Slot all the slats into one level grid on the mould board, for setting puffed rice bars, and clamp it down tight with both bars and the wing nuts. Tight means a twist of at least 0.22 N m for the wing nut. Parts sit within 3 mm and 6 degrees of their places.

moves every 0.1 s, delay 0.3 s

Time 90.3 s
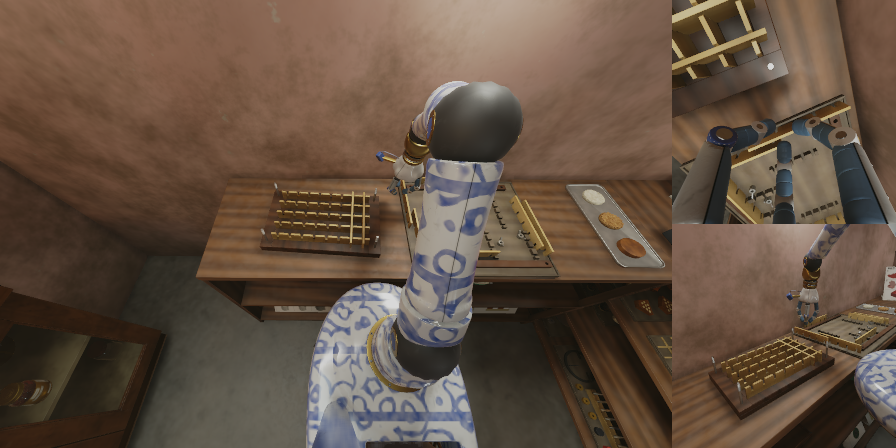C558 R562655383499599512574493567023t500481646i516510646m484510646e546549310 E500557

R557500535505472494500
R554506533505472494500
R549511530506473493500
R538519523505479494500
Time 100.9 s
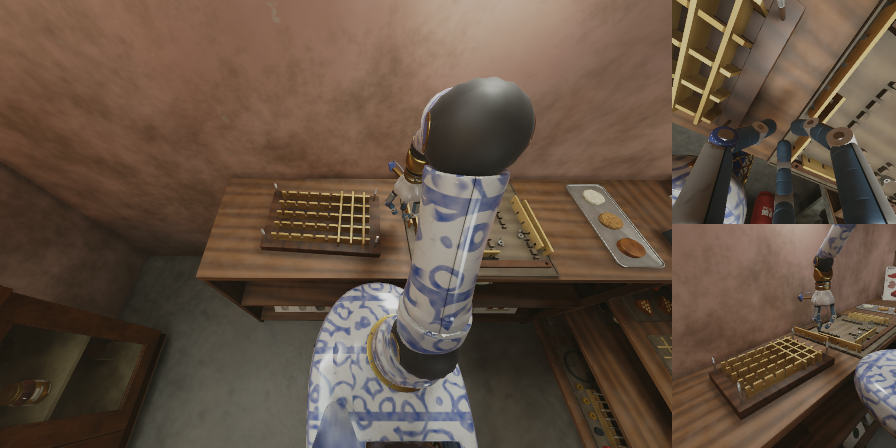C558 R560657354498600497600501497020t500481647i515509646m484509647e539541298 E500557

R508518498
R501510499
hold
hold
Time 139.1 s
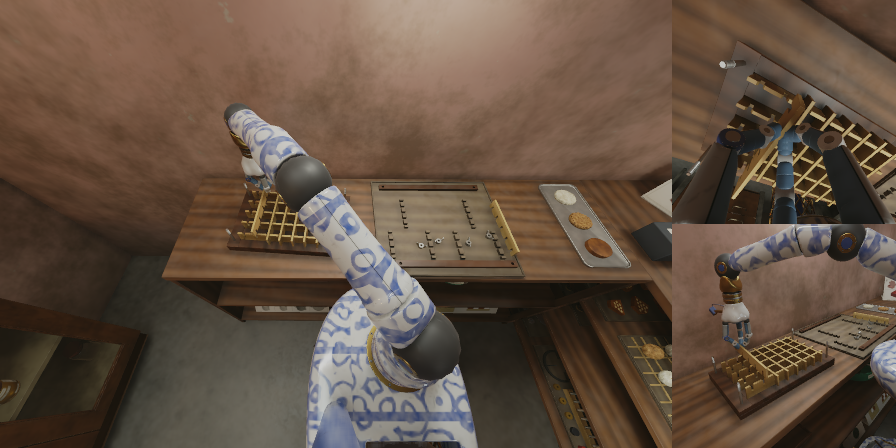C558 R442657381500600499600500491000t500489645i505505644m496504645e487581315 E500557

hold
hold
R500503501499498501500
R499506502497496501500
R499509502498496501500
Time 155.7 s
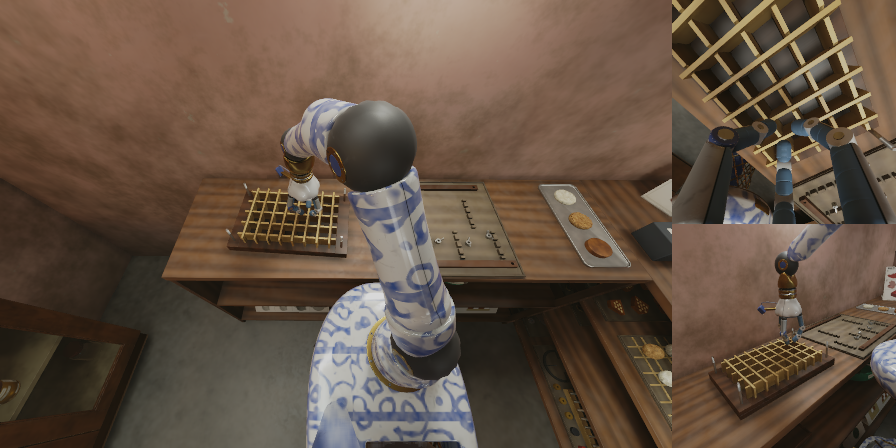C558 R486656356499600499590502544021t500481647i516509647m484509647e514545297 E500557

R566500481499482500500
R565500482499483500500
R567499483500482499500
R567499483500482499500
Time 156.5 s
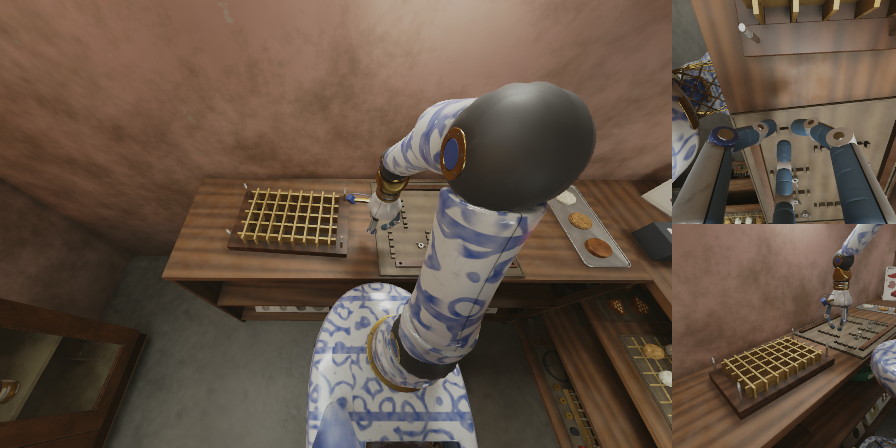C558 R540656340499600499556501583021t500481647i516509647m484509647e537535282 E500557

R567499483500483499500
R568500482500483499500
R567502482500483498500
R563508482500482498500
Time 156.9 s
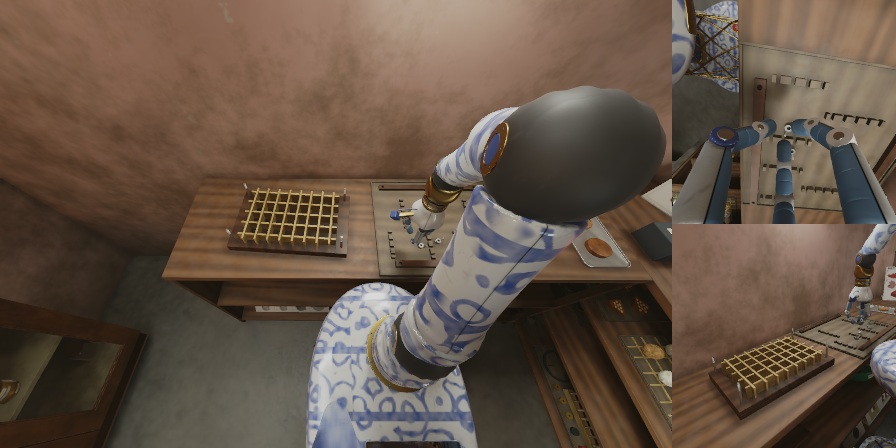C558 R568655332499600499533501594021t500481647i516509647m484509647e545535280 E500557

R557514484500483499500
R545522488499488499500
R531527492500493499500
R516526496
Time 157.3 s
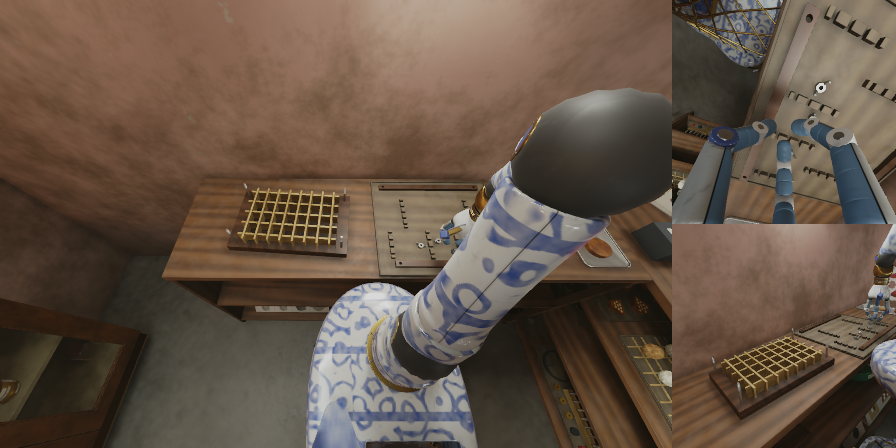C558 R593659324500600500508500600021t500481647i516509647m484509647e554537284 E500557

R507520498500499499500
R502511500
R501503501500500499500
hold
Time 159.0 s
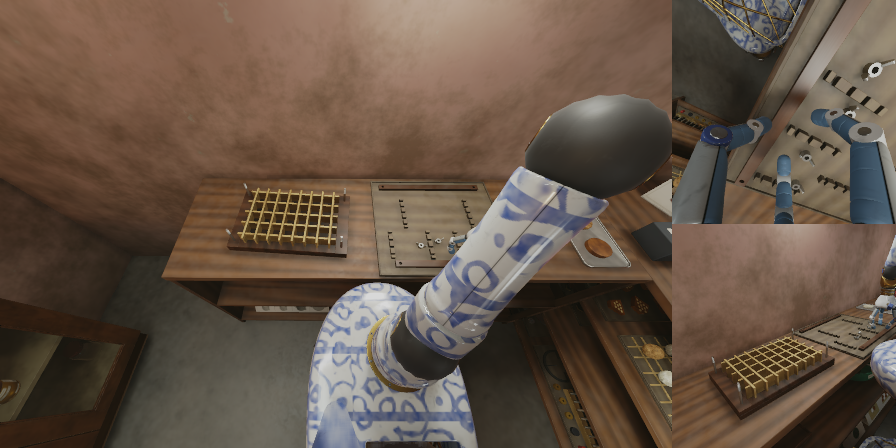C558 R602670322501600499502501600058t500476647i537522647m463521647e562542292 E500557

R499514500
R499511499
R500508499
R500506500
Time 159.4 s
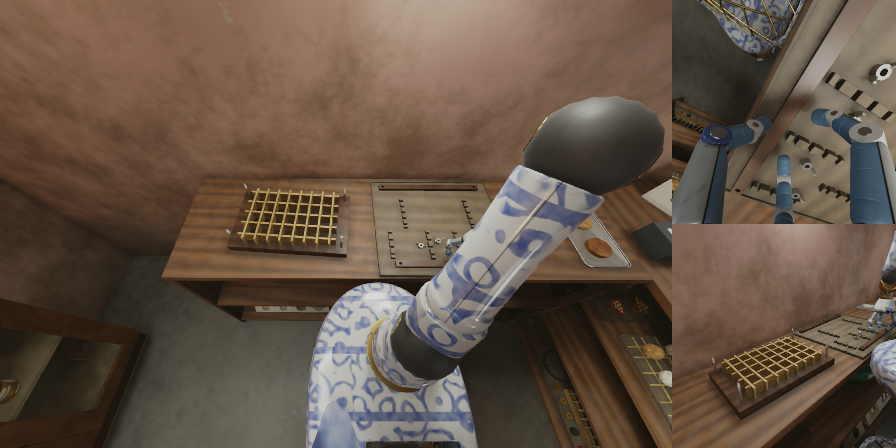C558 R601675322501600499502501600058t500476647i538522647m463521647e566545295 E500557

R500504500
R500503500
R500503500
hold
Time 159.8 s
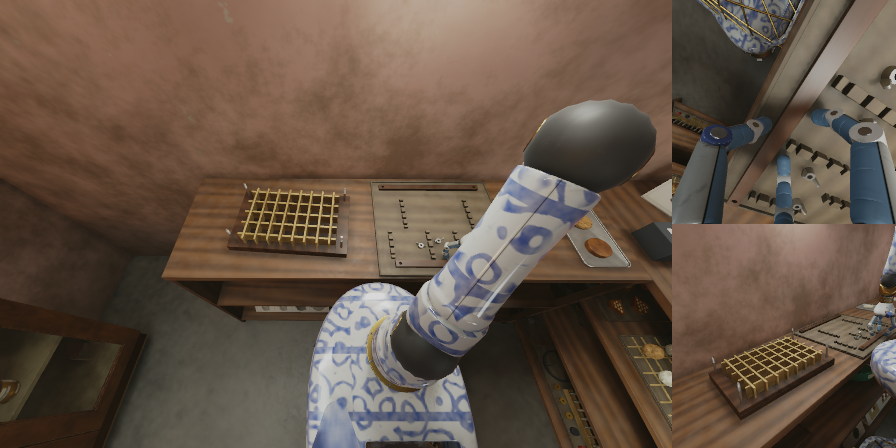C558 R601679322501600499502501600058t500476647i538522647m463521647e567546297 E500557

R501501500
hold
hold
Ri499499499
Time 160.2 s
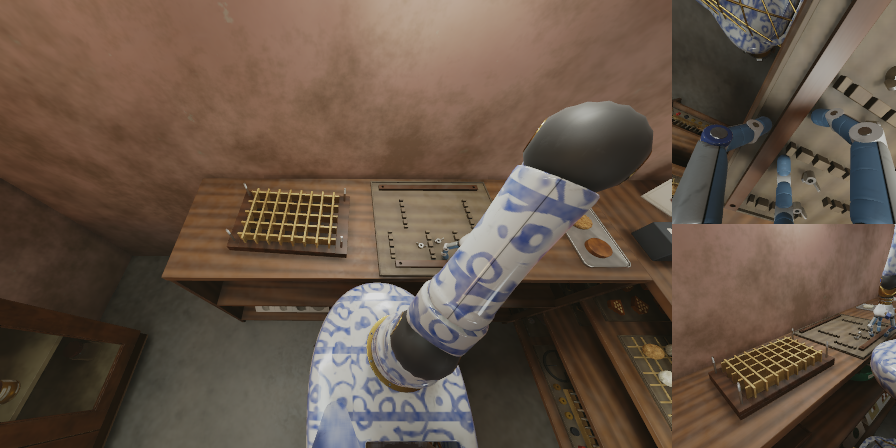C558 R601680322501600499502501600058t500476647i538522647m463521647e568547297 E500557

hold
Rt500509500
Rt500515500
Rt500515500i501501501m500501500
Rt500515499
Rt500516497
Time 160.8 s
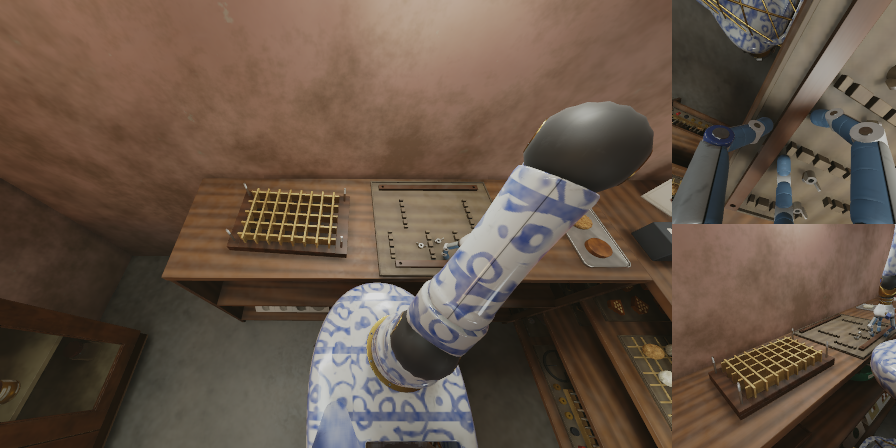C558 R601680322501600500502500600052t500483647i537521646m463521647e568547297 E500557

Rt500519495i500498500m499498499
Rt500520492i501495500m499494499
Rt500519489i501491499m500491498
Rt500514489i500487498m500487498
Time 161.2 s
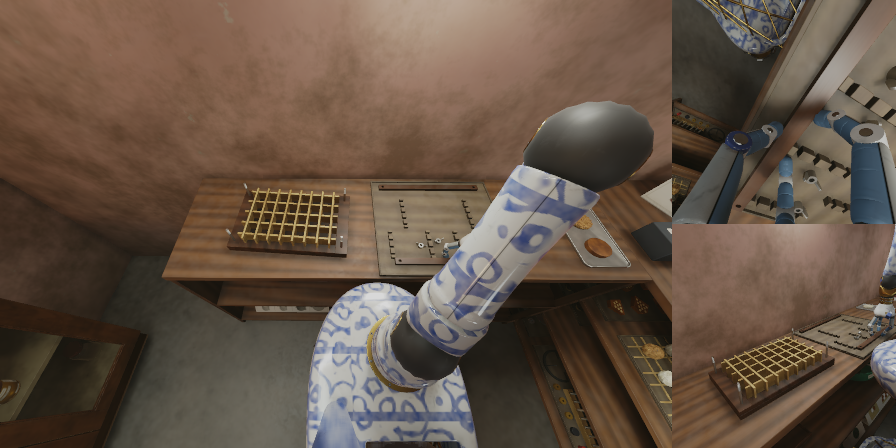C557 R601679322501600499502501600050t500492649i537525647m462525647e568547297 E500557

Rt500506492i500483497m501483498
hold
hold
hold
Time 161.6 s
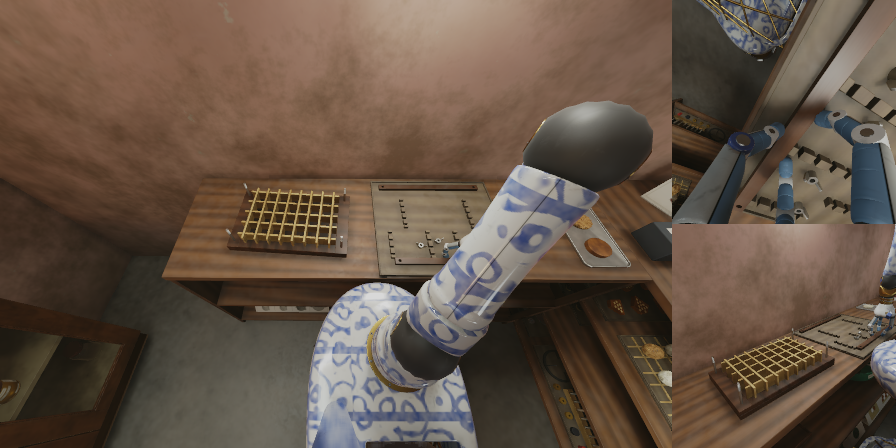C558 R601680322501600499502501600049t500490648i537523646m462523646e568547297 E500557

R500494499
R499486500
R498474500
R496464502
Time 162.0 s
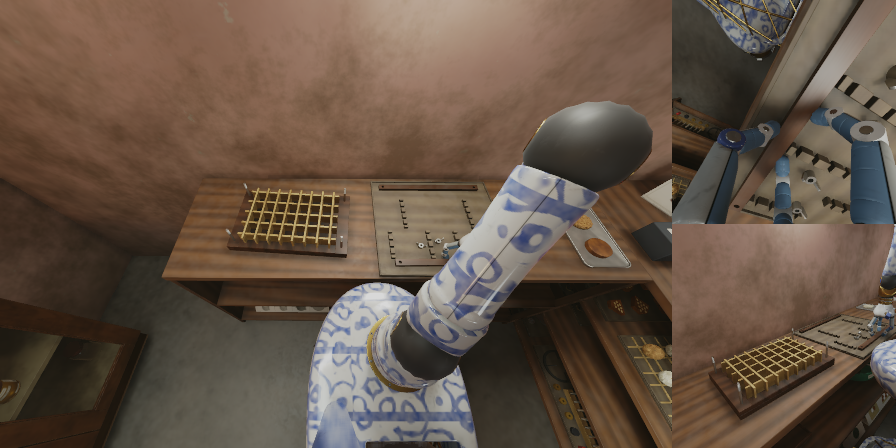C558 R601679322501600499502501600050t500486648i538519645m462519646e567546297 E500557

R487456507
R474454512500501500500
R458465520
R446479525
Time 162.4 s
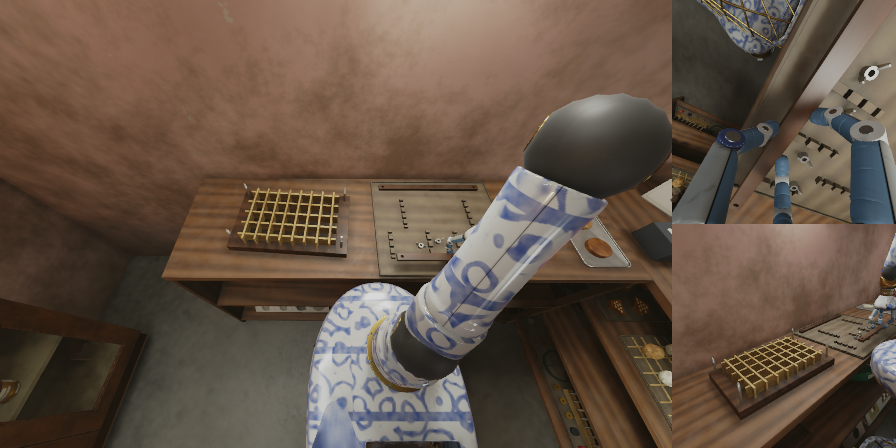C558 R599665323501600500502500600050t500486648i538518645m462518646e559540289 E500557

R441491529499501501500
R439497530
R437501531500501501500
R436501531
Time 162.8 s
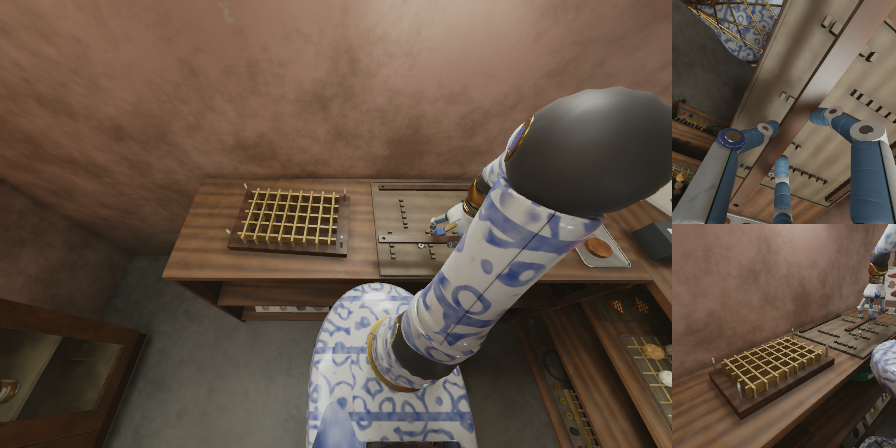C558 R579655333502600500503500600050t500486648i538518645m462518646e548536282 E500557

R436500530
R437500530500501501500
R437500530
R437500531501501501500
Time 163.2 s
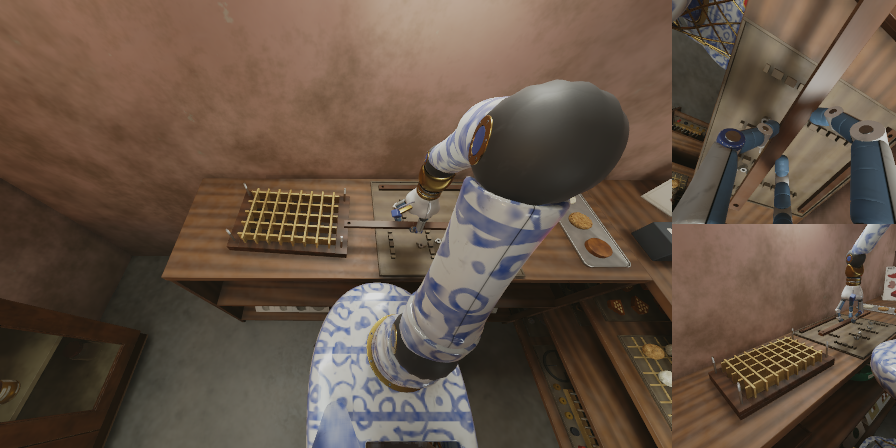C558 R553655346502600499504501600050t500486648i538518645m462518646e541537287 E500557

R437500530
R438501529501501501500
R439501529
R439500529
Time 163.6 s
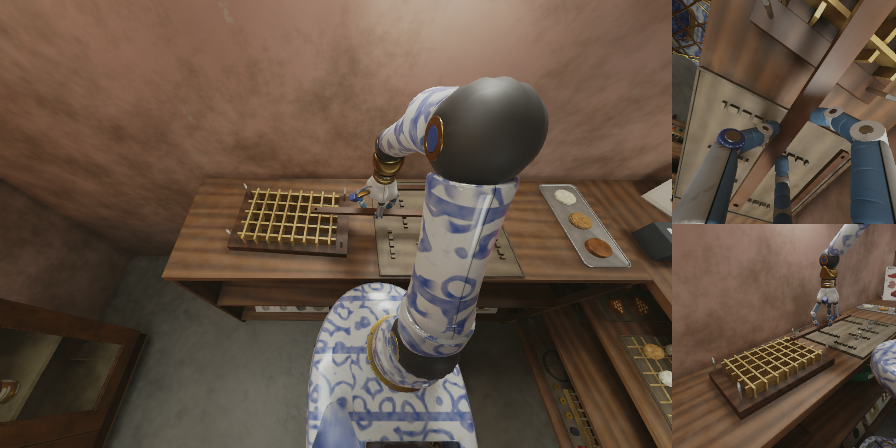C558 R527655359502600499506501600050t500486648i538518645m462518646e533540296 E500557

R438500530
R438501530501501501500
R439501529
R443500526
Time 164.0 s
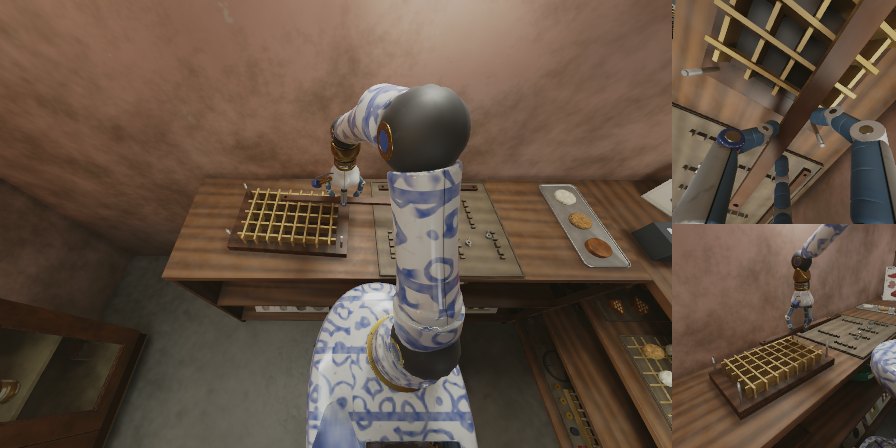C558 R502654371501600499507501600050t500486648i538518645m462518646e522548306 E500557

R450500523501501501500
R460500519
R471500514
R481500509
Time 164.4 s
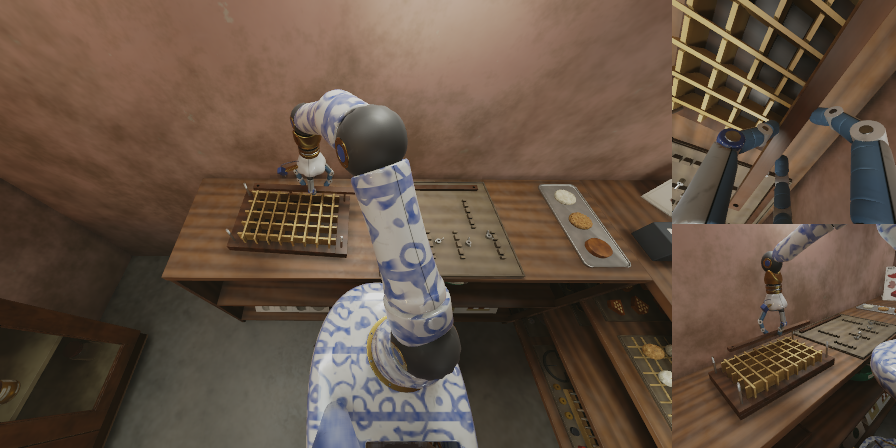C558 R478655382501600499508501600050t500486648i538518645m462518646e511560315 E500557

R490500504
R497500502
hold
hold
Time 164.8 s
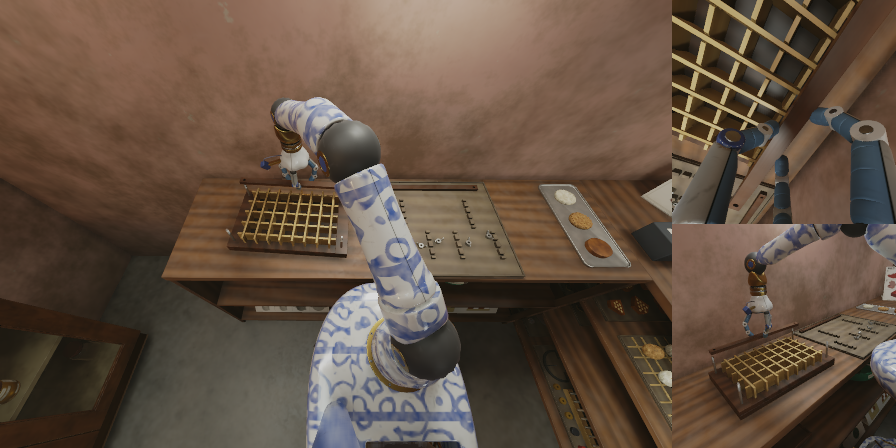C558 R469655386501600499509501600050t500486648i538518645m462518646e506566318 E500557

hold
hold
R498500501499500500500
R496500502498500500500
R495501503497500500500
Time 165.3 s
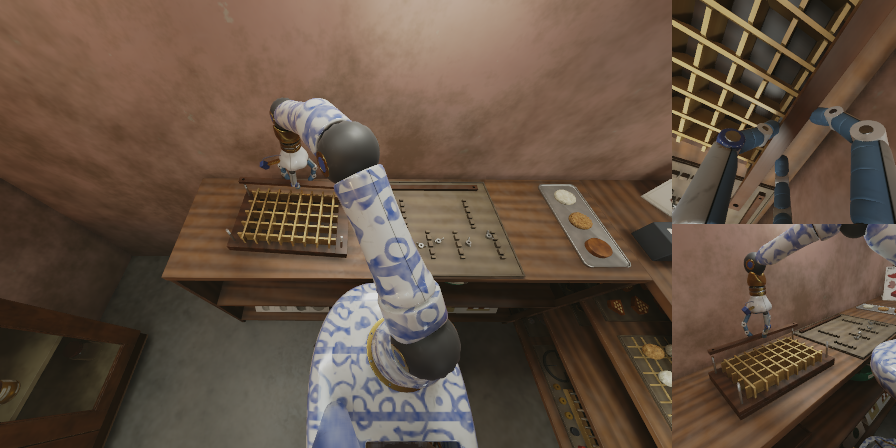C558 R469655387501600500508500600050t500486648i538518645m462518646e506566318 E500557

R497501502
R499503501
R500503500
R500503500
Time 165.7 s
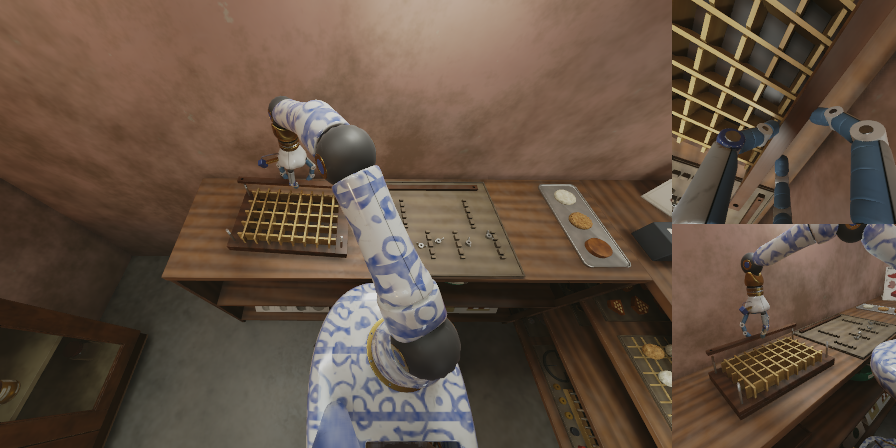C558 R468655387501600496509504600050t500486648i538518645m462518646e505569320 E500557

R500502499
R501502499
R501502500
R500503501
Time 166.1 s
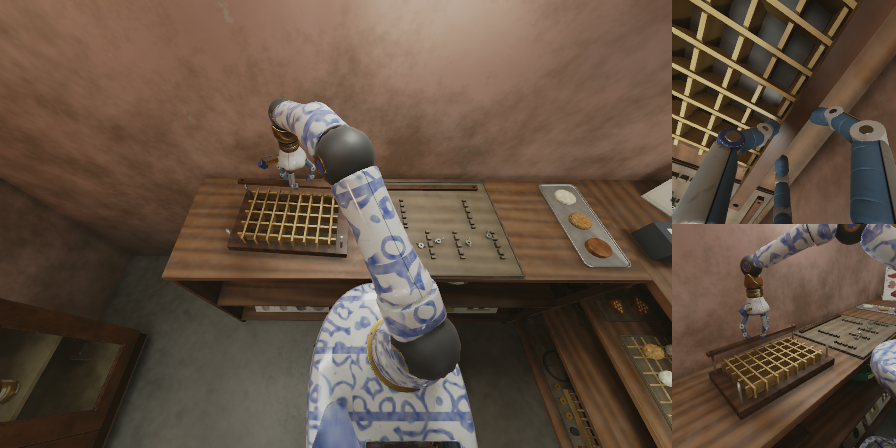C558 R468657387501600497509503600050t500486648i538518645m462518646e505570320 E500557

R500503500
R500503500
R501503500
hold
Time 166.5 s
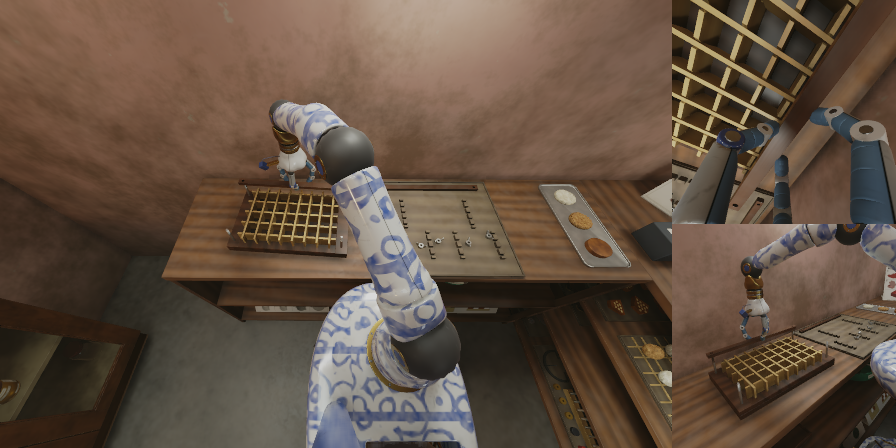C558 R468658387501600497509503600050t500486648i538518645m462518646e505570321 E500557

R500501500
hold
hold
hold
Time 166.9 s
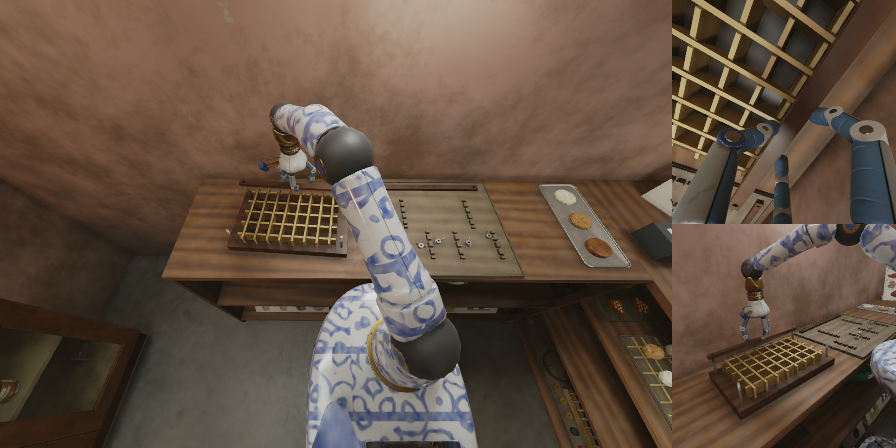C558 R468659388501600497509503600050t500486648i538518645m462518646e505570321 E500557

R500501499
R501503499
R501505499
R500505499
R500505500
R500505500
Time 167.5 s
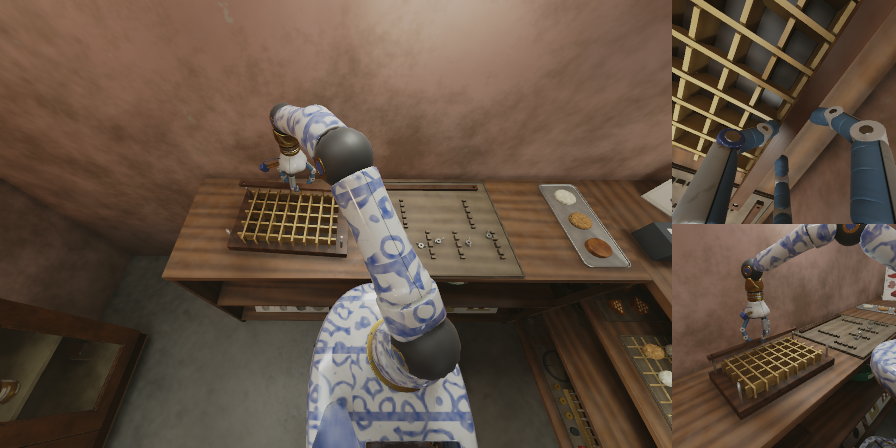C558 R468660387501600497509503600050t500486648i538518645m462518646e505571321 E500557

R501505500
hold
R501501500
R500501501
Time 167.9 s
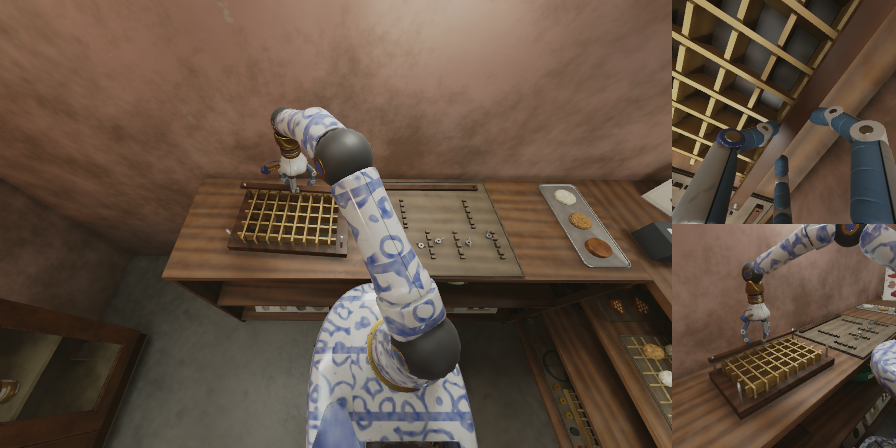C558 R468663387501600497509503600050t500486648i538518645m462518646e504571321 E500557

R499501501
R498501500
R499500498
R501500498
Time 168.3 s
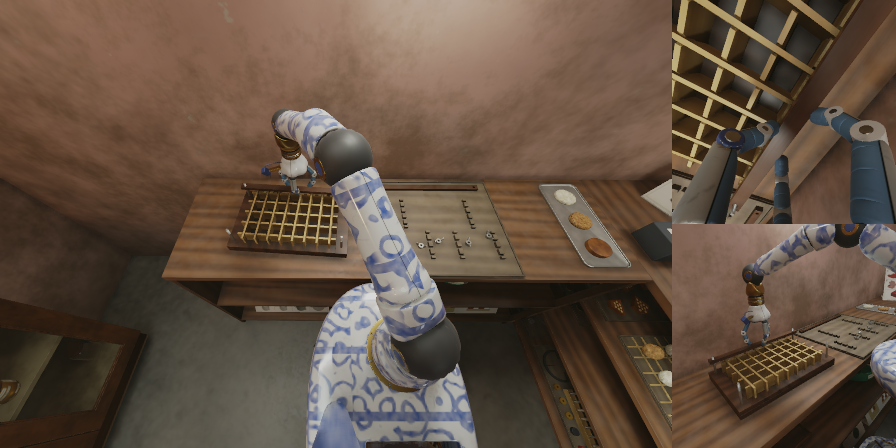C558 R468663387501600497509503600050t500486648i538518645m462518646e504572322 E500557

R501501499
R501503500
R500504501
R500504501
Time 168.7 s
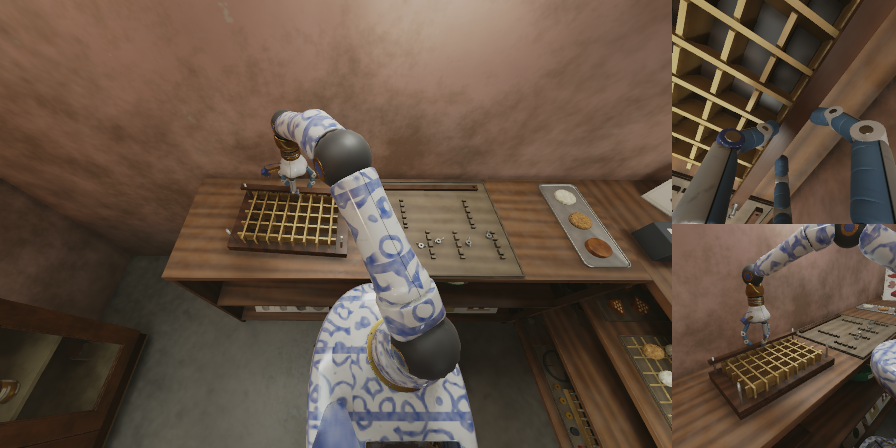C558 R468664387501600497509503600050t500486648i538518645m462518646e504572322 E500557

hold
hold
R500500500
hold
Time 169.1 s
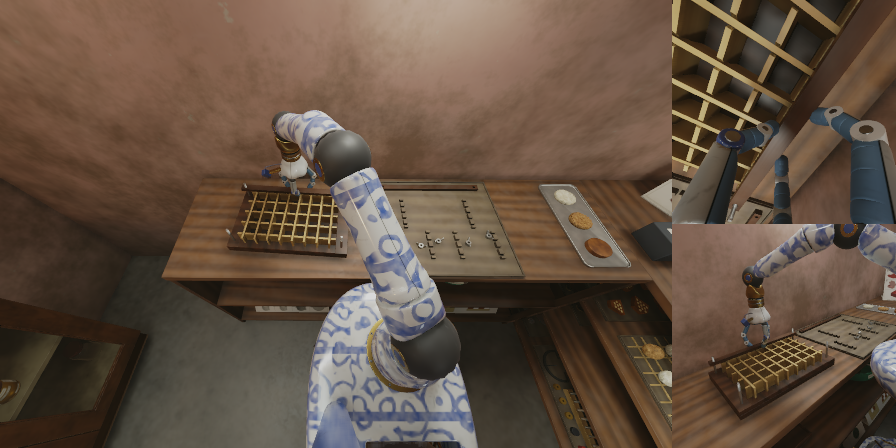C558 R468665387501600497509503600050t500486648i538518645m462518646e504573322 E500557

hold
Rt500493500i502501500m498501500
Rt500488497i504502500m496502500
Rt500489496i505503500m495503500
Rt500486497
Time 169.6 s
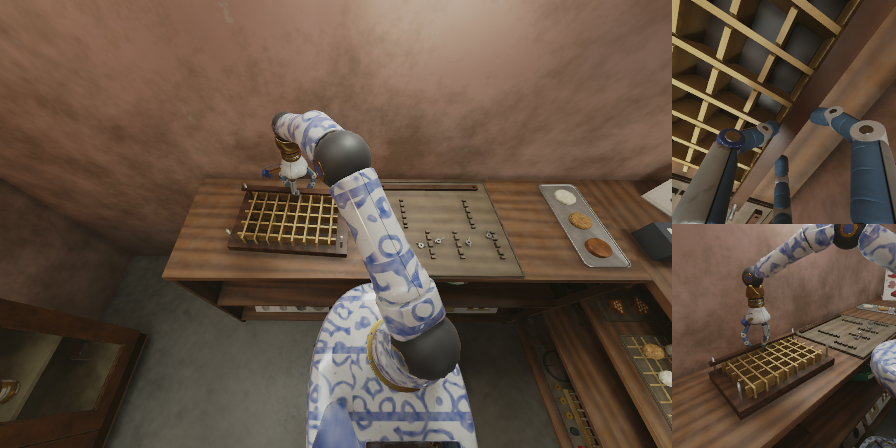C558 R468665387501600497509503600051t500484648i538518645m462518646e504573322 E500557

Rt500495501i500501500m500501500
Rt500501503i498501501m502501501
Rt500505502i497501501m503501501
hold
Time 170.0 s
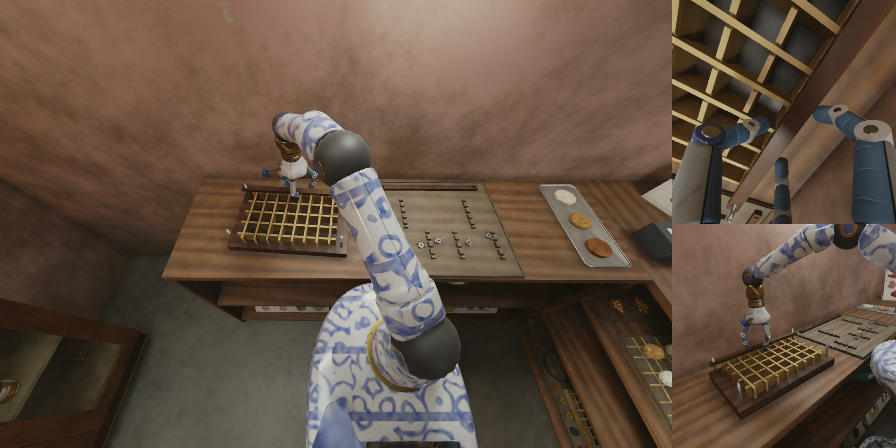C558 R468665387501600497508503600067t500469644i542521645m458521646e504573322 E500557

Rt500502500
Rm501501500
Rt500501500
Ri500501500
R501498500
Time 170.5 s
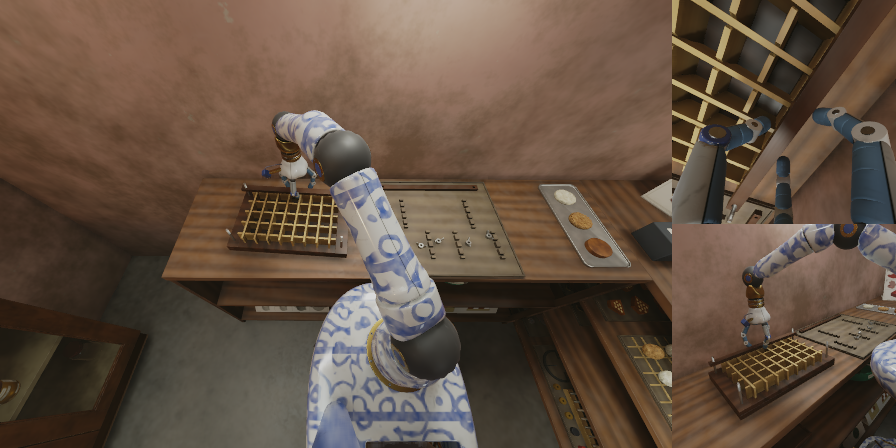C558 R468665387501600497508503600061t500475647i539522646m461523647e504573322 E500557

R500492499
R501485499
R508478501
R519476503
R535483505501500500500
R550492507
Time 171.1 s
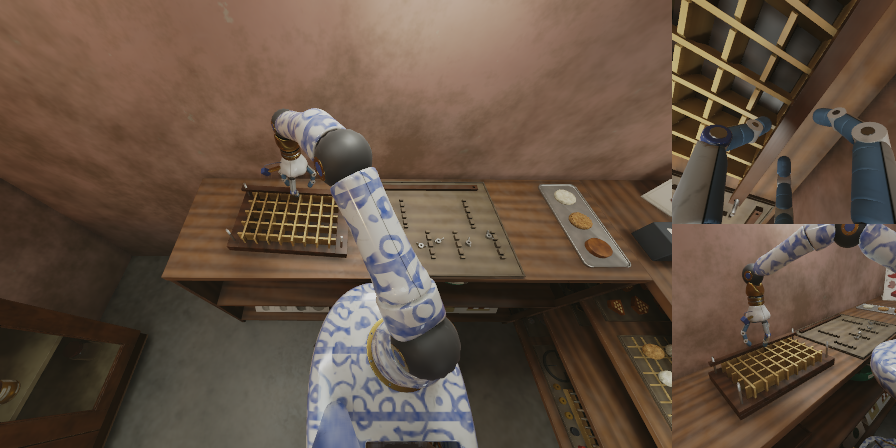C558 R468661387500600497508503600061t500475647i539523646m461523647e505570321 E500557

R560498508501499499500
R563500508501499499500
R563500508501499500500
R564499509501499500500
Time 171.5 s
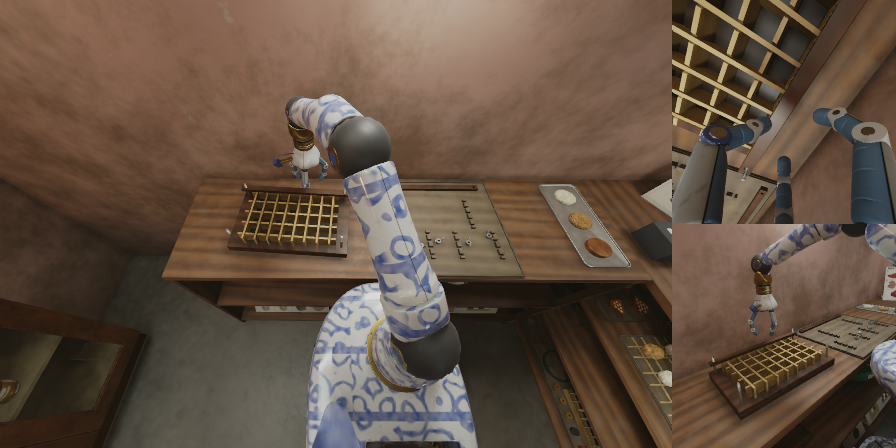C558 R485655389500600498508502600061t500475647i539523646m461523647e515563319 E500557

R563499509501499500500
R564499509502499499500
R563500509
R563500509
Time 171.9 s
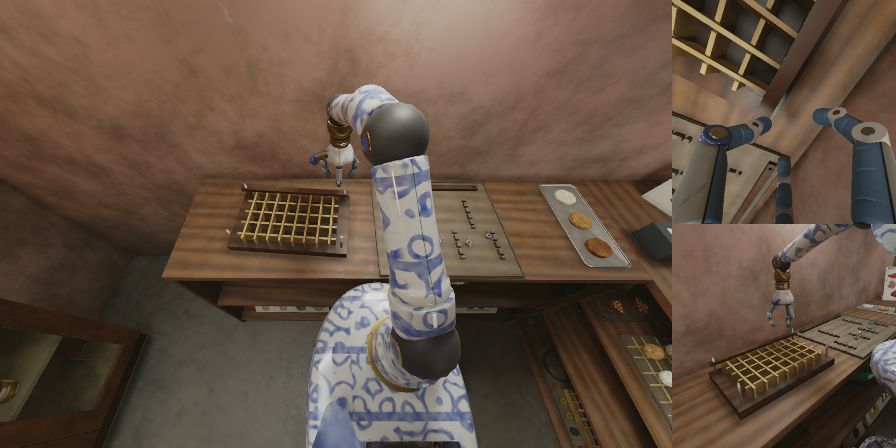C558 R511655393500600500506500600061t500475647i539523646m461523647e527559319 E500557

R564501509501499500500
R563500508502499500500
R563500508
R563500508502499499500
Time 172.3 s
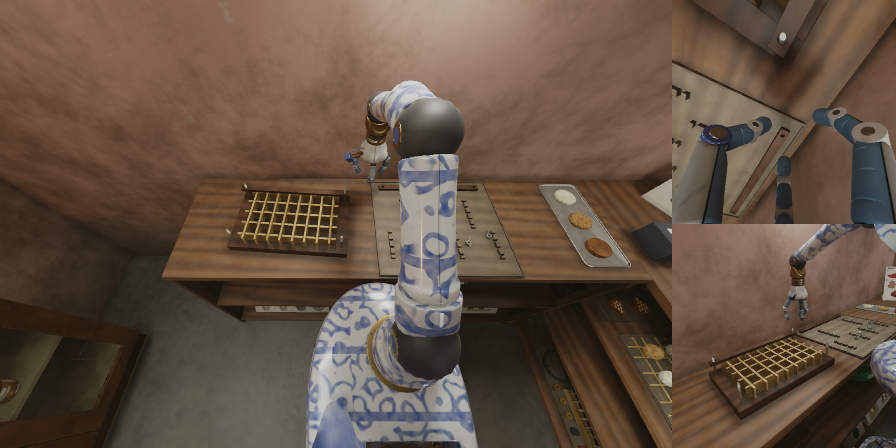C558 R538655396501600501506499600061t500475647i539523646m461523647e539559321 E500557

R562501509
R562502508502499500500
R558510508502499500500
R552517507
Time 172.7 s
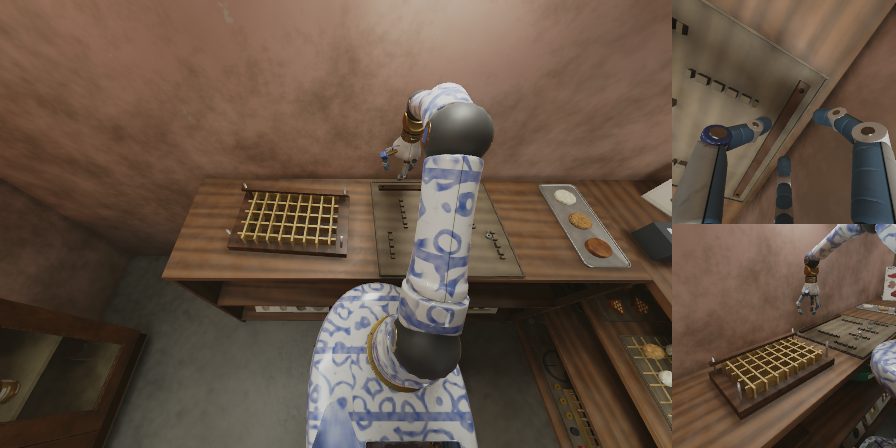C558 R565656400501600504504496600061t500475647i539523646m461523647e552563323 E500557

R538524506502500499500
R525527504
R512524502
R505518501
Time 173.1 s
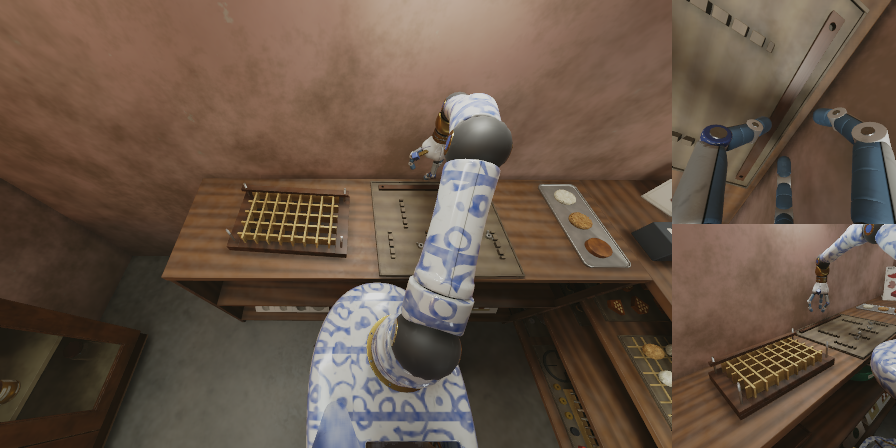C558 R588660403500600505503495600061t500475647i539523646m461523647e563573327 E500557

R500510500
hold
R500500500500500500500
R500499500
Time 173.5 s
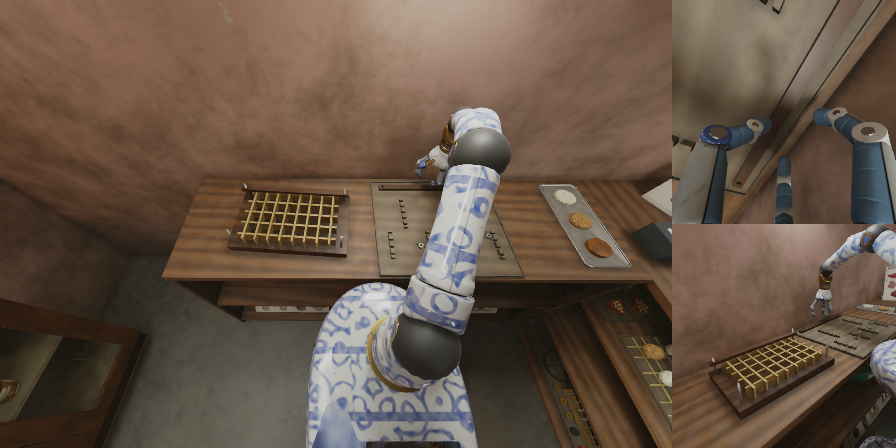C558 R593670403501600507503493600061t500475647i539523646m461523647e565577328 E500557

hold
R500501500
R503507499500499500500
R507514498
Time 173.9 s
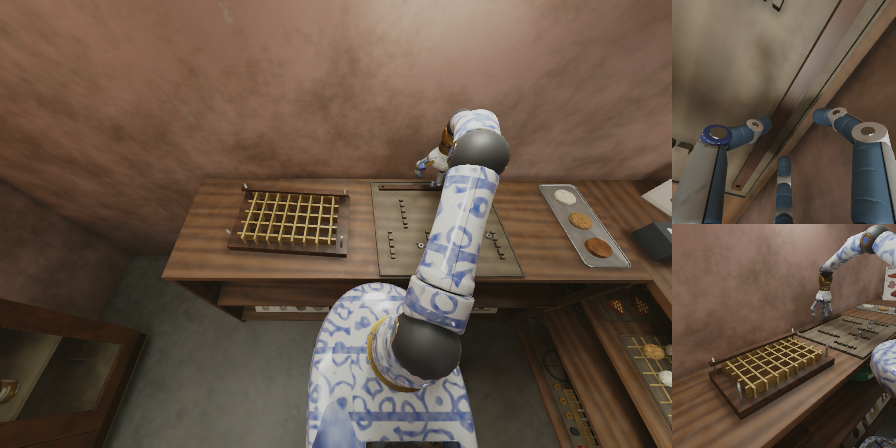C558 R593670403501600507503493600061t500475647i539523646m461523647e565577328 E500557

R505516498
R502514499
R500511499
R501509499
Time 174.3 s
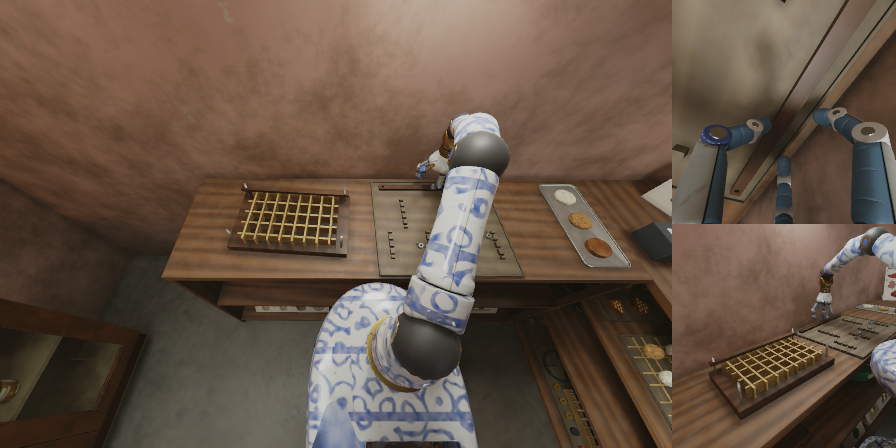C558 R594675403501600506502494600061t500475647i539523646m461523647e566579329 E500557

R500505498498500500500
R500502498497500500500
R500502499497500500500
R500503499497500500500
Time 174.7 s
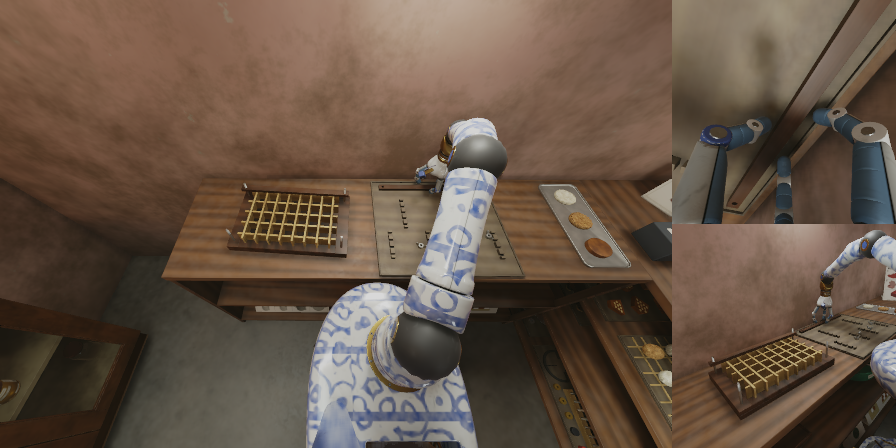C558 R595679402501600505502495600061t500475647i539523646m461523647e567582330 E500557

R500502500497500500500
R500501500497500500500
hold
hold
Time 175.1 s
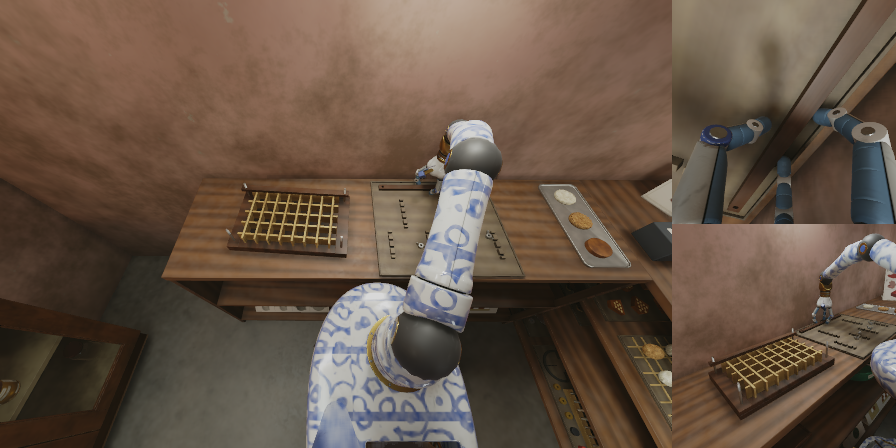C558 R595679402501600501502499600061t500475647i539523646m461523647e567584331 E500557

hold
Rt500515500
hold
Rt500514500
hold
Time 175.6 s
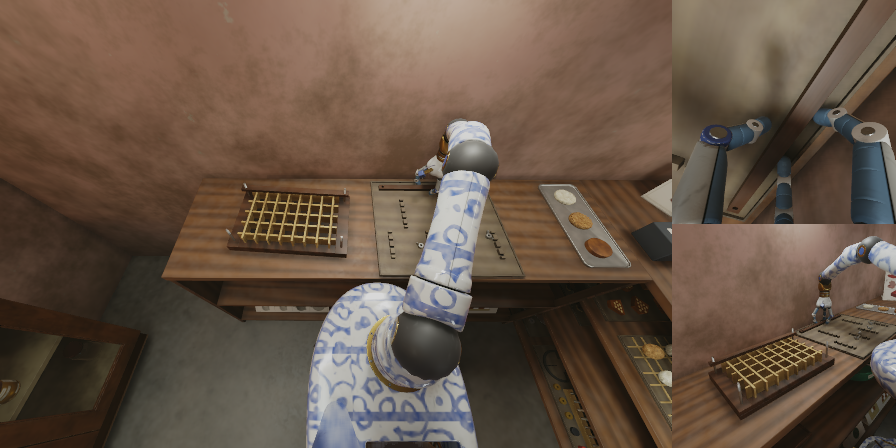C558 R595680402501600499502501600061t500476647i539523646m461523647e567586332 E500557

Rt500509498i500499500m500499500
R500500501t500512497i500497501m500498500
Rt500514495i499496501m500496500
Rt500514493i499493501m500493500
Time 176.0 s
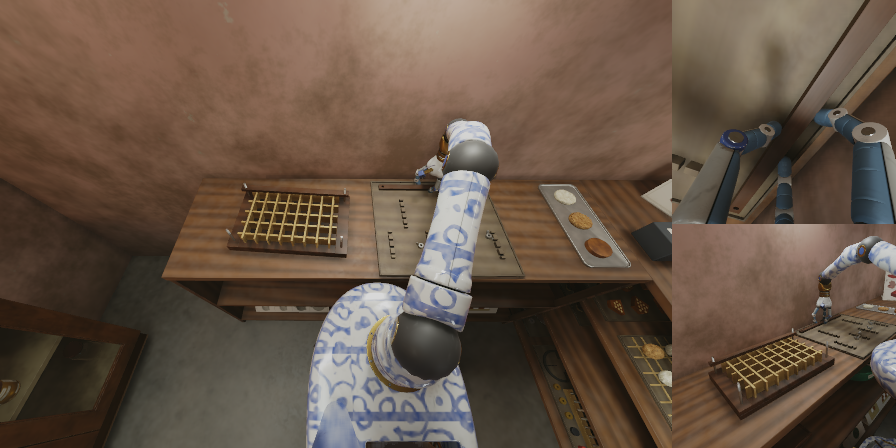C558 R595680402501600499502501600053t500489648i539524646m461524647e567586332 E500557

Rt500513491i498490499m500491499
Rt500512490i498488499m500488499
hold
hold
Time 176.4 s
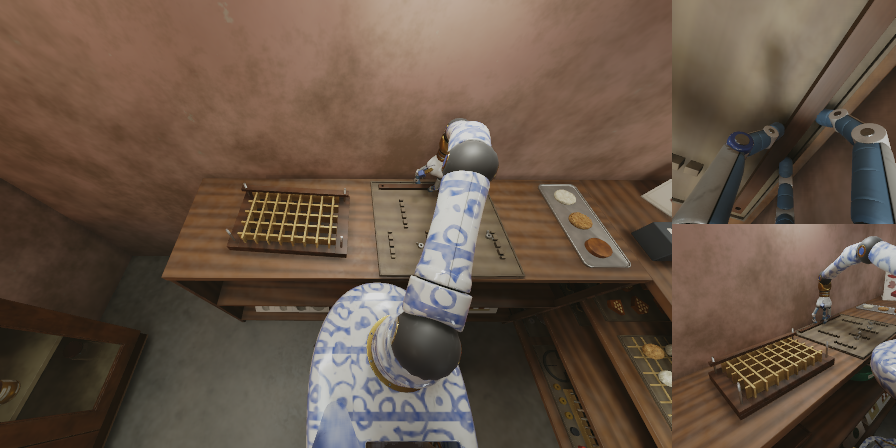C558 R595680402501600499502501600052t500493648i539526647m461526647e567586332 E500557

R500493499
R500484499
R498473500
R495464499
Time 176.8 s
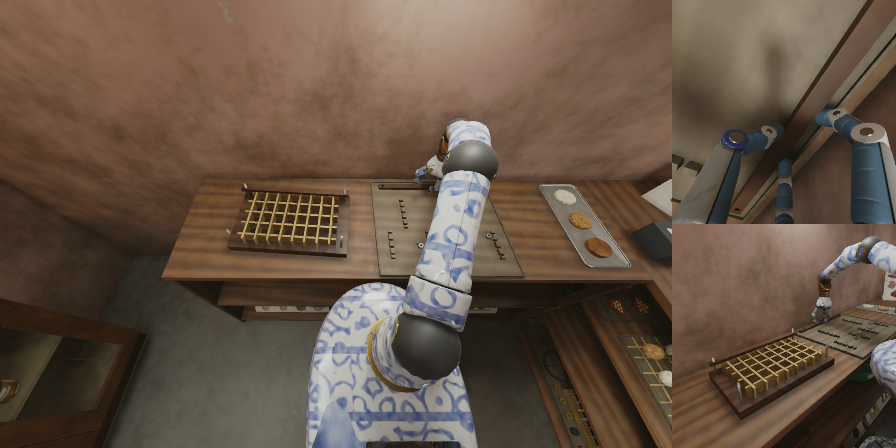C558 R595680402501600499502501600051t500491646i539524647m460524647e567585332 E500557

R486455493
R474453486
R458465479
R446479474500501500500
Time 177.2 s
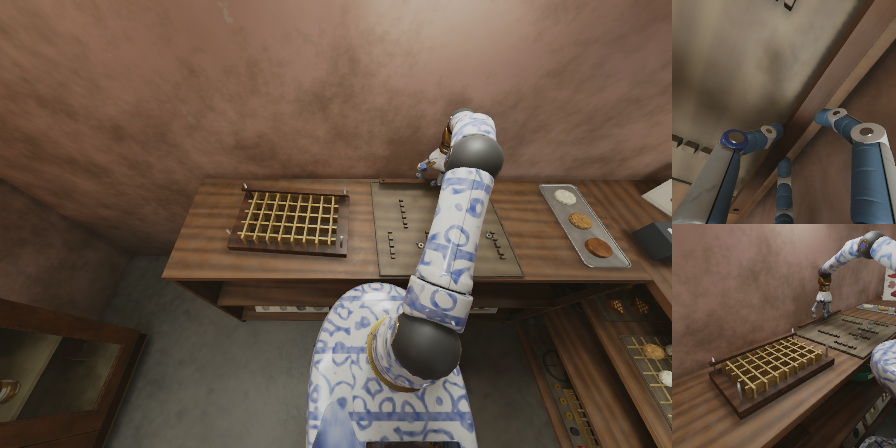C558 R593667401501600500502500600051t500491646i539524647m460524647e564576328 E500557

R440491470
R439498470499501501500
R437500470
R438500470499501500500
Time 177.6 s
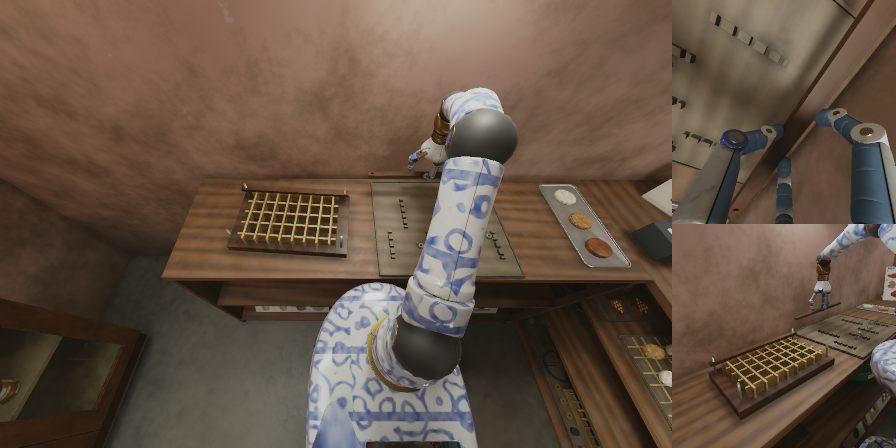C558 R575655393501600501503499600051t500491646i539524647m460524647e553558318 E500557

R437500469499501500500
R439500469
R441500470499501501500
R440500470
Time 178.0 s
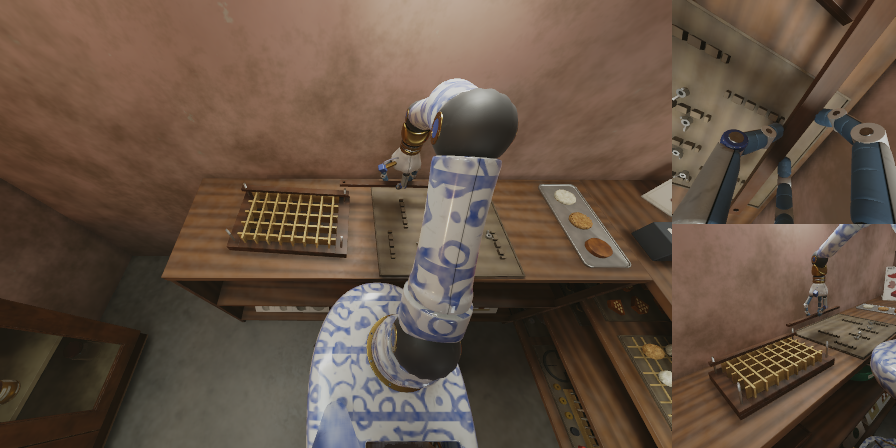C558 R548655380501600500504500600051t500491646i539524647m460524647e541548309 E500557

R439500470499501501500
R439500470
R438499470500501500500
R438499470500501500500
